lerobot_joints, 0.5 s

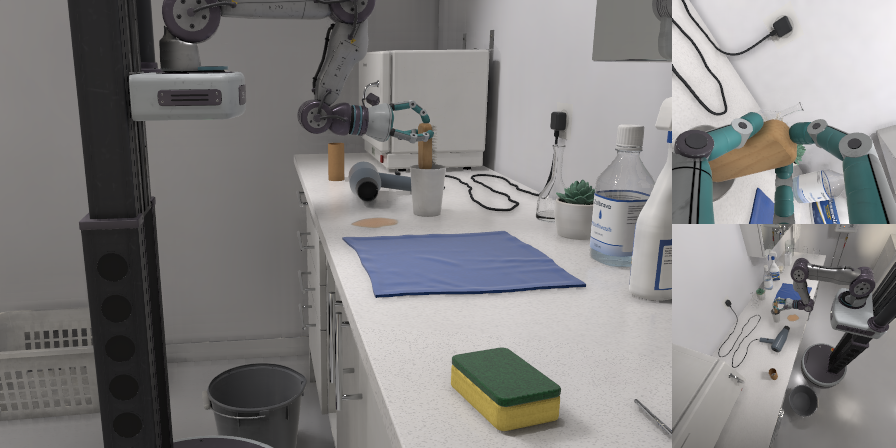R joints -4 78 128 -110 59, 512 30 1043, 99 6 -11, 11 -85 52, 28, tips 0 -25 123, 10 6 118, -22 13 123. Torso joints 806. Camera 179 -1282 1178, 11 96 -24, 99 -11 -1
{"j1.pos": -3.7, "j2.pos": 78.4, "j3.pos": 127.6, "j4.pos": -109.7, "j5.pos": 58.5, "grip.pos": 23, "thumb_x.pos": 0.0, "thumb_y.pos": -25.2, "thumb_z.pos": 122.9, "index_x.pos": 10.1, "index_y.pos": 5.8, "index_z.pos": 118.3, "middle_x.pos": -21.8, "middle_y.pos": 12.6, "middle_z.pos": 122.8, "t1.pos": 806.0}

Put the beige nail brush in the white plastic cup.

{"j1.pos": -3.7, "j2.pos": 87.1, "j3.pos": 119.0, "j4.pos": -109.5, "j5.pos": 58.3, "grip.pos": 11, "thumb_x.pos": 0.0, "thumb_y.pos": -9.2, "thumb_z.pos": 116.9, "index_x.pos": 6.1, "index_y.pos": 1.8, "index_z.pos": 116.3, "middle_x.pos": -5.8, "middle_y.pos": -3.4, "middle_z.pos": 113.8, "t1.pos": 806.1}
